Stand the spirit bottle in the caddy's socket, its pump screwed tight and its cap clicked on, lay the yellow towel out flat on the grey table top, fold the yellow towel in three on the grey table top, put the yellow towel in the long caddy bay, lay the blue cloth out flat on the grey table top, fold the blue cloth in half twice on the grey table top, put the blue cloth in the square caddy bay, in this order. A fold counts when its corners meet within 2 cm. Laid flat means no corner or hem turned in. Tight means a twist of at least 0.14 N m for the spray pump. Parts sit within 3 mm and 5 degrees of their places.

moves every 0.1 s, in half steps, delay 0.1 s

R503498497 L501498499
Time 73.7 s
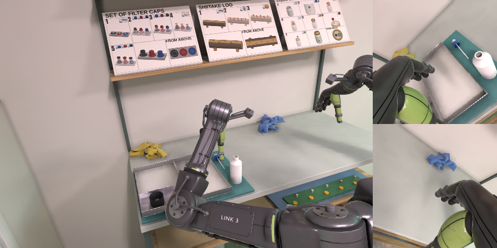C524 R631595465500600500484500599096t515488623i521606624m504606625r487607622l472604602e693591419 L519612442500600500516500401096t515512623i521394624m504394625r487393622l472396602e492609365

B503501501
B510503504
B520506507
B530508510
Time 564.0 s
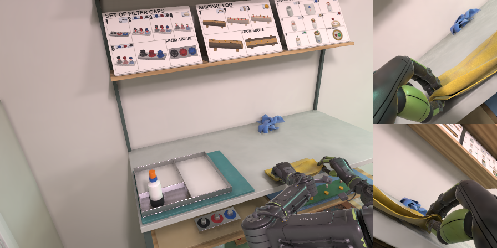C524 R642666478474547584486412545000t516543623i522556626m506553624r490543556l478542551e732645416 L591666463495585552508553415003t515460623i523443624m506443624r490460565l479461559e540631363

Lt502484493i498508497m500508497r500500497l501499497
Lt502486494r500500497
Lt503480491i498511496m499511495r500500497l500500498
Lt504473486i498515494m499514493r500500497l500500498
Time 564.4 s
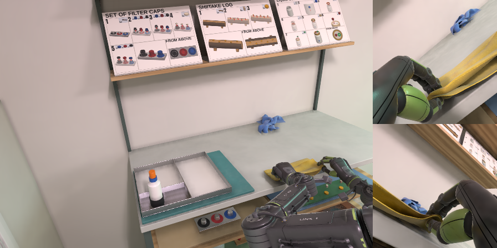C524 R641666478474547584486412545000t516543623i522556626m506553624r490543556l478542551e732645416 L591666463495585552508553415002t515460622i523443624m506443624r490460561l479460555e540631363

Lt504472486l500500498
Lm499514493r500499498l500499498
Li497515494
Lm499515493r499499498l500499499
Lt504471485r499499499l500499499
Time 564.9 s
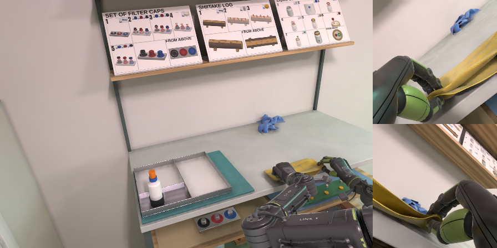C524 R641666478474547584486412545000t516543623i522556626m506553624r490543556l478542551e732645416 L591666463495585552508553415001t515459623i524444624m506443624r491459558l479460552e540631363

Li497516493m500515492
Lm501515492r500498499l500499499
hold
Lt503470485
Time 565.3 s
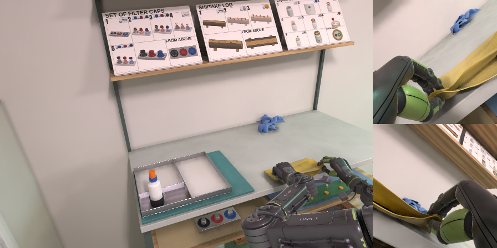C524 R641666478474547584486412545000t516543623i522556626m506553624r490543556l478542551e732645416 L591666463495585552508553415000t516460623i526445624m506444624r490458557l478458551e540631363

Li494515494
Lm498516492
Lt503469484
hold
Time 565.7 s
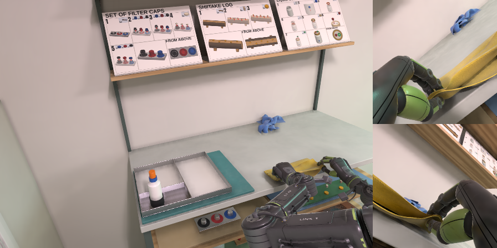C524 R641666478474547584486412545000t516543623i522556626m506553624r490543556l478542551e732645416 L591666463495585552508553415000t515460623i523445625m504445624r490457556l478458551e540631363

Li497517492
hold
hold
Li494515493
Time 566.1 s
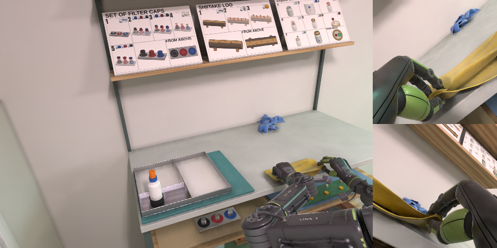C524 R641666478474547584486412545000t516543623i522556626m506553624r490543556l478542551e732645416 L591666463495585552508553415000t517460623i526446625m502446624r490457556l478458551e540631363

hold
Li494516493
hold
Li497518492
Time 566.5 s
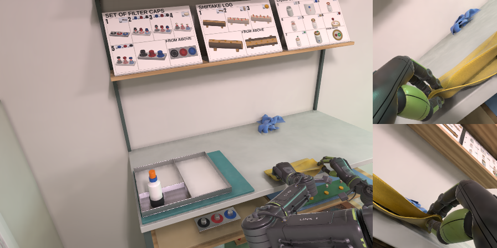C524 R641666478474547584486412545000t516543623i522556626m506553624r490543556l478542551e732645416 L591666463495585552508553415000t516459623i522443625m502448624r490457556l478458551e540631363

hold
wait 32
R501488504494500497500 L500488500
R500478508487500496500 L500478503
R497466511480498494500 L497468508e494480511
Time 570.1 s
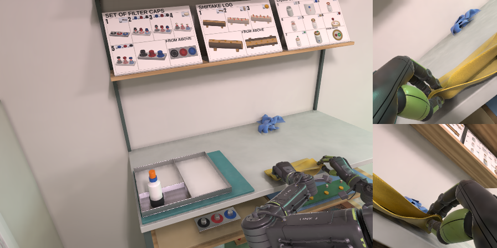C524 R641664479474550583485413548000t516543623i522556626m506553624r490543556l478542551e732645416 L591665463495585552508553415000t516459623i522443626m502448624r490457556l478458551e540630363

R494460514473498492500 L494462511
R495454521472496491500 L493456515497498500500
R497454525473496490500 L493454521494498500500
R492452530473496490500e497448537 L492454527492498500500
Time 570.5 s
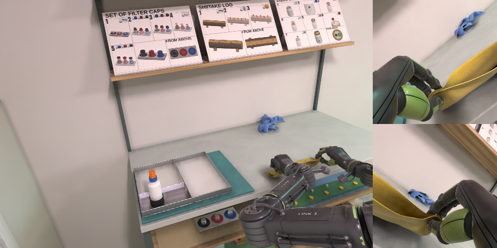C524 R640657483476566571479425563000t516543623i522556626m506553624r490543556l478542551e733639421 L589657466495586551509551415000t516459623i522443626m502448624r490457556l478458551e539626366

R490452532473496490500 L491456531490498498500
R490452535475496491500 L490456532490496498500
R490454535475496491500 L490454532490496498500
R490454532475496491500 L490454532489498500500e509458533
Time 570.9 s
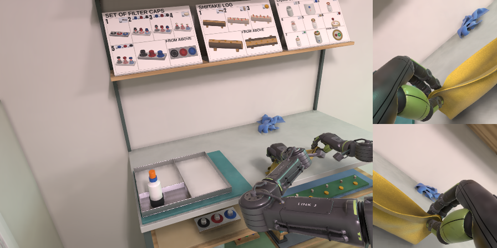C524 R638648490480580557472440575000t516543623i522556626m506553624r490543556l478542551e731628428 L587648473495589545511545411000t516459623i522443625m502448624r490457556l478458551e539619372

R490454532475498491500 L491454531487500498500
R490452532475498491500 L490456532486500497500
R490454530473500490500 L490458532484500498500
R491456525475500491500 L491458528486500500500
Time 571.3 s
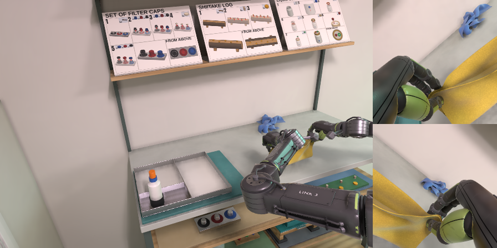C524 R636639497485591540467458584000t516543623i522556626m506553624r490543556l478542551e726617434 L585639480496594535512535407000t516459623i522443625m502448624r490457556l478458551e542611379

R493460524479500493500e467452518 L493460524487500498500
R497468520483500494500 L495466518490500498500
R497476514487500496500 L497474511493498498500
L500486506
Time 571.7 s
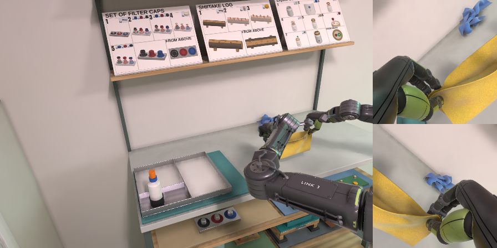C524 R634632502490596525465473590000t516543623i522556626m506553624r490543556l478542551e719607438 L584632485497596526512527404000t516459623i522443625m502448624r490457556l478458551e545604385

R500494500 L500492500500500500500
hold
hold
hold
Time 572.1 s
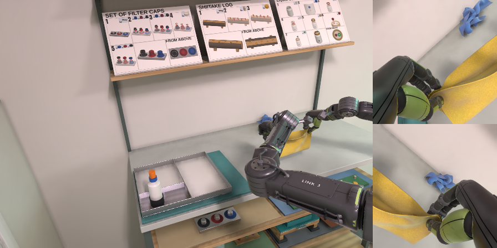C524 R634631502491597524465474590000t516543623i522556626m506553624r490543556l478542551e718605439 L584631486497597526513526404000t516459623i522443625m502448624r490457556l478458551e546603386

hold
hold
R503498497
hold
hold
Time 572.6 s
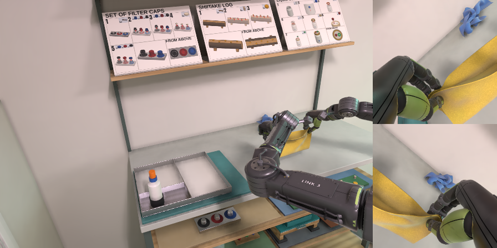C524 R634631502490597524465474590000t516543623i522556626m506553624r490543556l478542551e718605439 L583631486497597526513526404000t516459623i522443625m502448624r490457556l478458551e546603386

hold
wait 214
R504498490 L503498489
R506498480 L506498480
R509498472503500500500 L509498472501500501500
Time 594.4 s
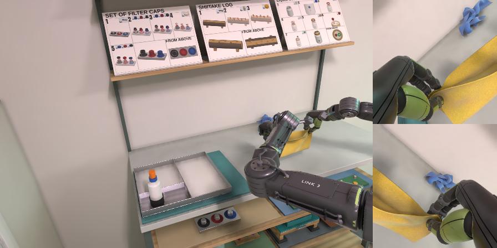C524 R635631501491597524465474590000t516543623i522556626m506553624r490543556l478542551e718605439 L584631485497597526513526404000t516459623i522443625m502448624r490457556l478458551e546603386

R512498466 L510498465e486498486
R513500459501500501500 L513500459503500500500
R515502455501500501500 L512500458503500500500
R515504458503500500500 L513504456503500500500
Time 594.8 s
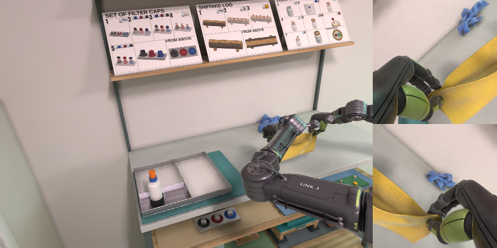C524 R637631493490596526465472589000t516543623i522556626m506553624r490543556l478542551e723607437 L586632477497596528512528405000t516459623i522443625m502448624r490457556l478458551e543603382

R515504461503500500500 L512504458
R513506462501500501500 L512506458503500500500
R512506461501500501500 L512506461
R512506461503500500500e518502493 L511506462501500501500
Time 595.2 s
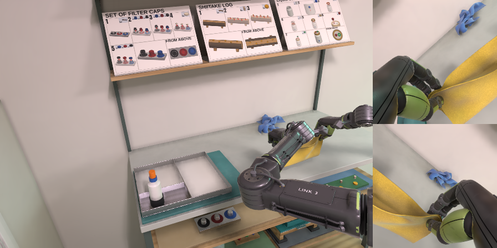C524 R640633485489595528465470589000t516543623i522556626m506553624r490543556l478542551e728609436 L589633469497595530512530406000t516459623i522443625m502448624r490457556l478458551e539605378

R512508461503500500500 L511508462503500500500
R513512459504500501500 L511512459504500501500
R513518456504500501500 L512518458504500501500
R515522458504500501500 L515520458e489510483
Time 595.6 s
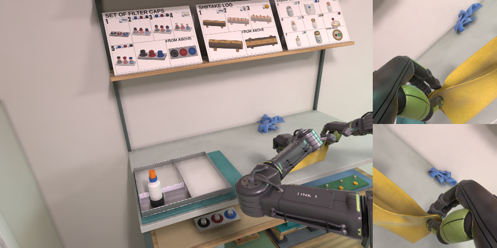C524 R642635477488594531466467588000t516543623i522556626m506553624r490543556l478542551e732611434 L591636461496594532512533406000t516459623i522443625m502448624r490457556l478458551e537607374

R515526461504500501500 L512524458503500500500
R513528465504500501500 L509526463506500500500
R510528470504500501500 L508528470506500500500
R507534479504500501500e513516490 L506534480506500500500
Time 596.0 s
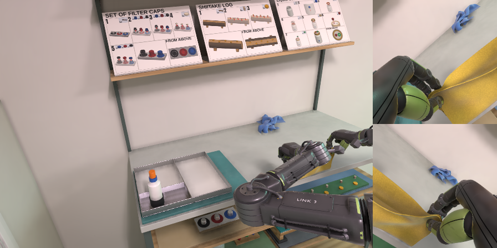C524 R645641469487593534466464587000t516543623i522556626m506553624r490543556l478542551e736615431 L593641453496593536512536408000t516459623i522443625m502448624r490457556l478458551e535611369

R506538489506500503500 L506538489507500502500
R503542494507500502500 L503542494507500502500
R501540496507500502500 L501542496507500502500
R497528506 L497528506
